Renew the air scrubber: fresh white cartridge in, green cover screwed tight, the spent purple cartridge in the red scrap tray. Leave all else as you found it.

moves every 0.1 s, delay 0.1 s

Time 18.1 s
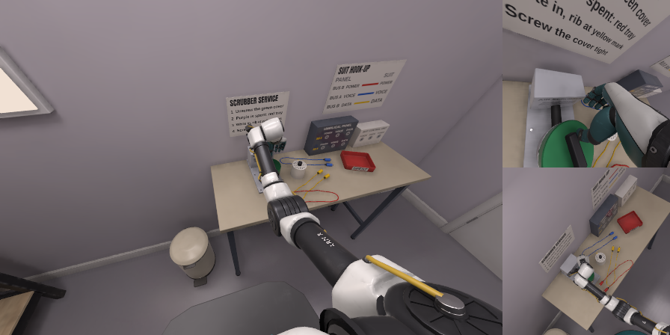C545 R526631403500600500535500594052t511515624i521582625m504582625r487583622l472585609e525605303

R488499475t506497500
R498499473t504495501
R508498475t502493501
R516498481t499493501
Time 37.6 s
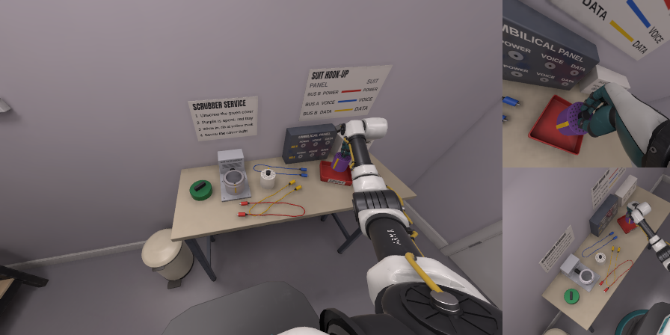C545 R612629400500600500530500595013t515532625i521560626m504561625r488555622l472557609e579595301

R499497498
hold
R499500498
R498504498
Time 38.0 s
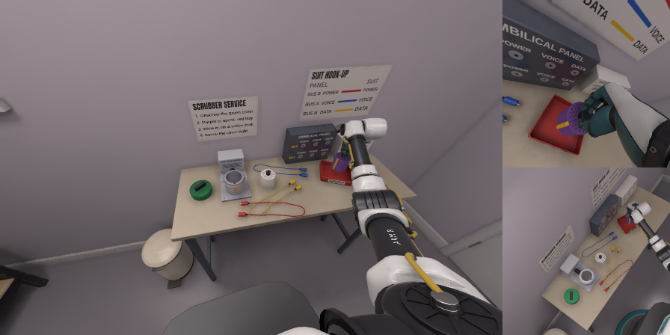C545 R612629400500600500530500595013t515532625i521560626m504561625r488555622l472557609e579595301

R497512497501500500500
R497520498
R498523498
R499520498
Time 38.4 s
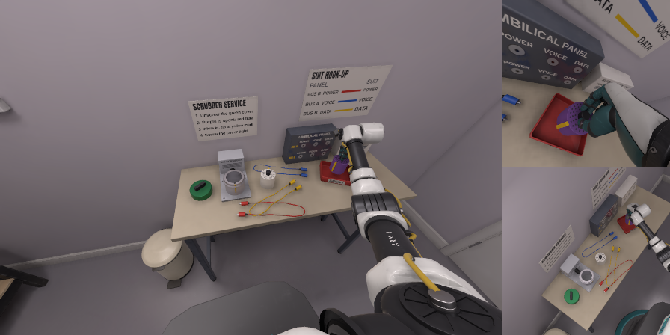C545 R612633399500600500530500595013t515532625i521560626m504561625r488555622l472557609e579597300

R499514498
R499509498
R498504498
hold
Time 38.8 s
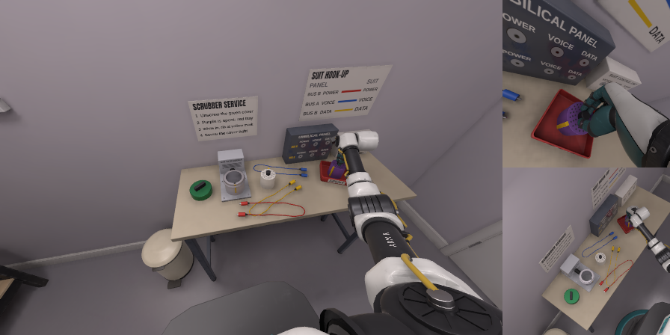C545 R612642400500600500530500595013t515532625i521560626m504561625r488555622l472557609e577598300

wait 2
R499500498t500512497i500493498m501495498
Rt500504499i500498499m500498499
Rt500499500i500501500m500501500r500501500l500501500
R499500498t500497500i500503500m500503500r500504500l500504500
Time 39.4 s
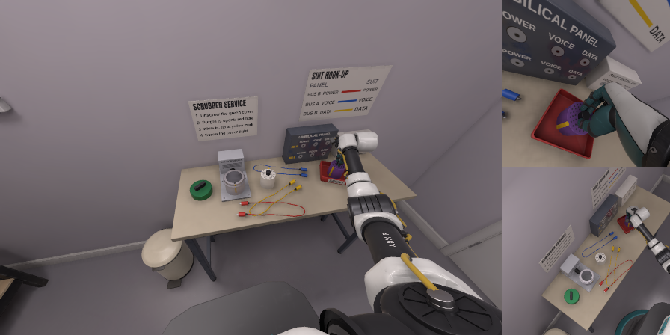C545 R612642400500600501530499595015t515531625i521561626m504561625r488555622l472557609e577598301

Rt500495500i500505500m500505500r500506500l500506500
Rt500491500i500510500m500510500r500513500l500511500
Ri500508500m500507500r500512500l500510500
Ri500504500r500509500l500509500
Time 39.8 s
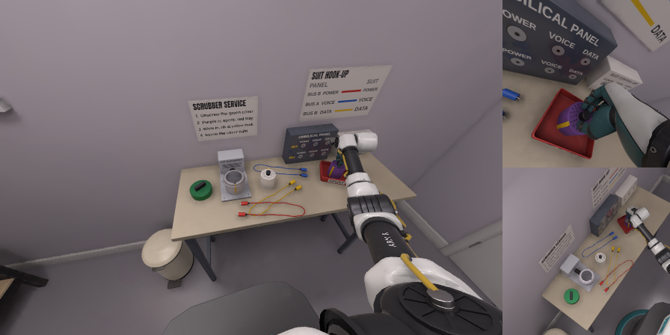C545 R612643400500600500530500595029t515525625i521569626m504569625r488565622l472566609e577598301

Rt501497499
Rt501501500m500499500
R499497498t500502500
R499491498
R499484498
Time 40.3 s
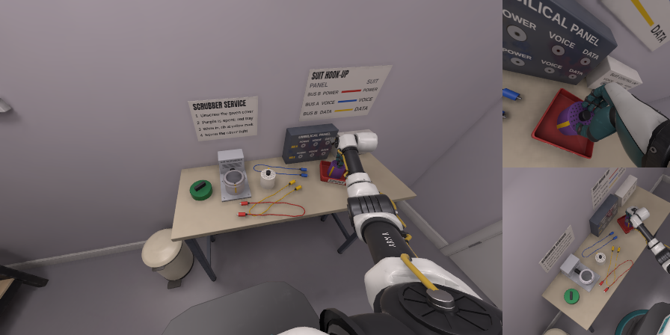C545 R612643400500600500530500595033t515522624i521571626m504570625r488571622l472573609e577598300

R498472498500499500500
R495464498500497500500
R486465496500492500500
R474475493500485500500
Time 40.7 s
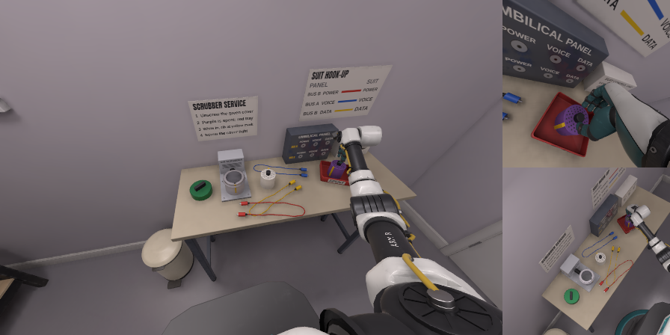C545 R611634400500600500528500596032t515523624i521570626m504570625r488571622l472573609e579597300

R459487490500475500500
R448494489500468500500
R440497488500463500500
R437498488500462500500
